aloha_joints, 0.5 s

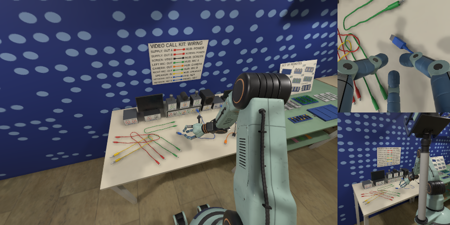R joints 24 39 116 -91 -47 -155, 491 -48 66, 47 54 -69, -45 -53 -72, 20, tips 0 -18 147, 16 9 147, -16 9 147. Torso joints 277. Base. Head -14 44. Camera 52 190 731, 70 -17 -69, -24 -97 0
[0.427, 0.673, 2.027, -1.581, -0.814, -2.699, 0.14, 0.000, -0.018, 0.147, 0.016, 0.009, 0.147, -0.016, 0.009, 0.147, 0.277, 0.000, 0.000, 0.000, -0.244, 0.767]

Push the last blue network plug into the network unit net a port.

[0.403, 0.713, 1.963, -1.618, -0.817, -2.662, 0.14, 0.000, -0.018, 0.147, 0.016, 0.009, 0.147, -0.016, 0.009, 0.147, 0.277, 0.000, 0.000, 0.000, -0.244, 0.767]
